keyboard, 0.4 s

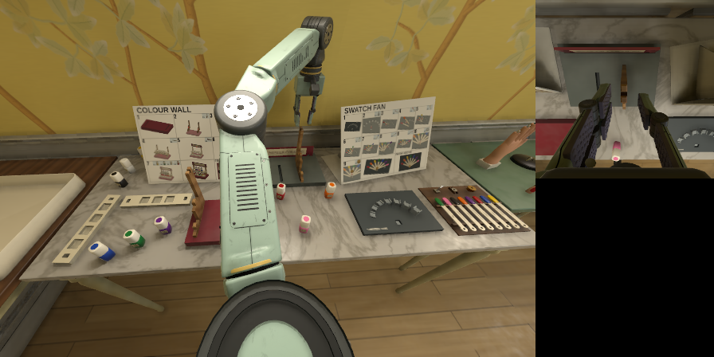R 131 315 614, 0 100 0, 100 0 6, 34. Base. Camera 548, 0 72 70, 100 0 0

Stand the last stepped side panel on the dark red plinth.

> a2 f32
